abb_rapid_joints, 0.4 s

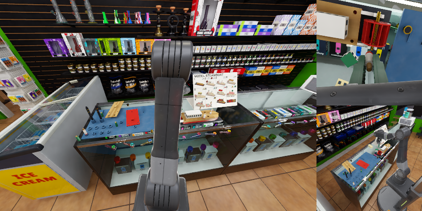R joints 3 28 76 0 77 -31, 549 -91 149, 0 1 -100, -47 88 1, 12. Torso joints 480. Head 4 36. Camera -81 6 579, 81 6 -59, 7 -100 0
MoveAbsJ [3.1,27.6,75.9,0.4,76.6,-31.1], vmax, fine, tool0;
g_MoveTo 12.4;
Set_torso [480.0];
Set_head [4.0,36.0];

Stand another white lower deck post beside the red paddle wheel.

MoveAbsJ [7.7,32.7,75.2,0.0,71.8,-35.6], vmax, fine, tool0;
g_MoveTo 6.5;
Set_head [4.1,36.0];
